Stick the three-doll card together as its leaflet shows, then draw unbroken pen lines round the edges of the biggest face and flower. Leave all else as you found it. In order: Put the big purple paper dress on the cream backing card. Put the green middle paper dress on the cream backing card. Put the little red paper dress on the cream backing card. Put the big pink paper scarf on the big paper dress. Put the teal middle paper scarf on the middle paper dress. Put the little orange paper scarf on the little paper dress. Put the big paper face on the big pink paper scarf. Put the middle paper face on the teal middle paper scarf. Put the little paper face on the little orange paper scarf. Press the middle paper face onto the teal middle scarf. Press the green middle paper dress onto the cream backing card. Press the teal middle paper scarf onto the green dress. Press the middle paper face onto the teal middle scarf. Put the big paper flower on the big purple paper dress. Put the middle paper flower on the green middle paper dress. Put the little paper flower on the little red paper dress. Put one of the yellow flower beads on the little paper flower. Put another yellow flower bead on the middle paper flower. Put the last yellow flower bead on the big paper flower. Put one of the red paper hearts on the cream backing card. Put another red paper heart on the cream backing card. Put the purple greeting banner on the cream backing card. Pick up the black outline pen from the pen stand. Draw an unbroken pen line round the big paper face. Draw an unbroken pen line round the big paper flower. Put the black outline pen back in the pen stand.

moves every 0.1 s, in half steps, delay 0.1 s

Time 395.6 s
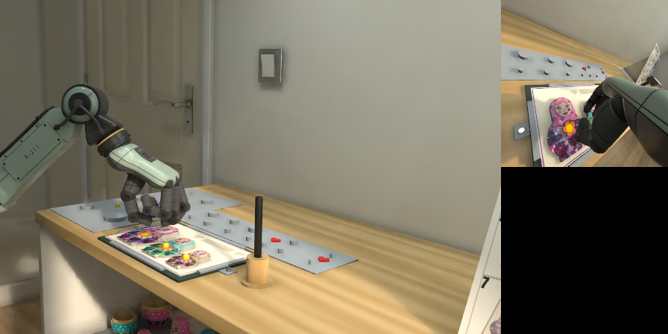C510 R454573507500600499599499487004t522539629i524574631m508552589r487549580e356569497

R456502577499506502500
R459502576501506503500
R461502577502506501500
R461502577502508501500
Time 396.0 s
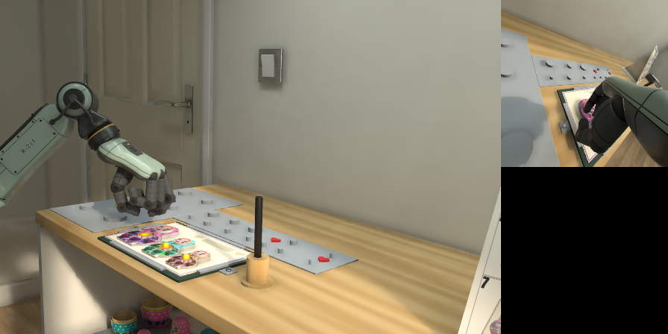C510 R444573525500600499598500482004t522539629i524574631m508552589r487549580e351571503

R461500577502508501500
R459500576500506500500
R459498576499506502500
R462498575501506503500
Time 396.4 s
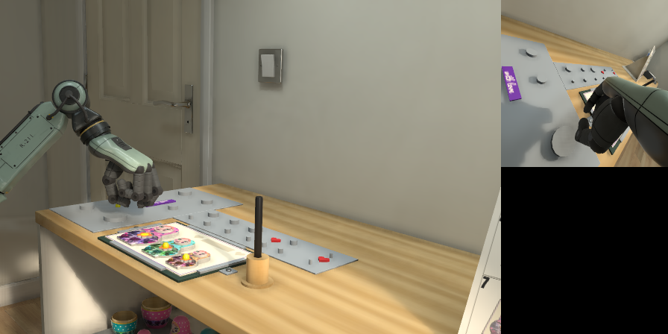C510 R435573542500600499597499476004t522539629i524574631m508552589r487549580e349570509

R462498575502506501500
R462500575502506501500
R463502573499506502500
R465504568499506502500
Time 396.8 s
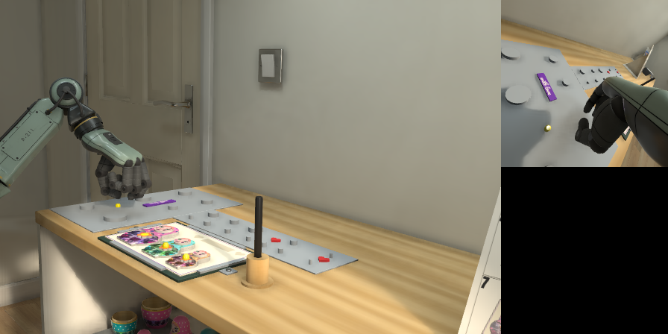C510 R427573558500600499596499471004t522539629i524574631m508552589r487549580e348569516

R469506560502506501500
R476516544502504501500
R487524527
R495522511
